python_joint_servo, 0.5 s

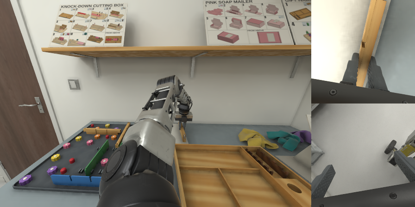R joints 146 53 -123 120 -51 116 -169, 272 -289 252, -32 -34 -88, -73 68 0, 110. L joints -46 124 -21 53 -22 58 28, 351 694 56, 2 9 -100, 97 -26 -1, 17. Torso joints 389. Base. Head 80 18. Camera 56 92 447, 17 94 -31, 98 -17 0
right.servo_j([2.541, 0.929, -2.145, 2.096, -0.892, 2.016, -2.949])
right.gripper.move(0.110)
left.servo_j([-0.799, 2.158, -0.364, 0.918, -0.386, 1.013, 0.496])
left.gripper.move(0.017)
torso.move(0.389)
base.move(0.000, 0.000, 0.000)
head.move(1.395, 0.312)

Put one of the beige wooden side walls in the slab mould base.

left.servo_j([-0.783, 2.162, -0.373, 0.920, -0.389, 1.023, 0.496])
left.gripper.move(0.036)
head.move(1.394, 0.312)
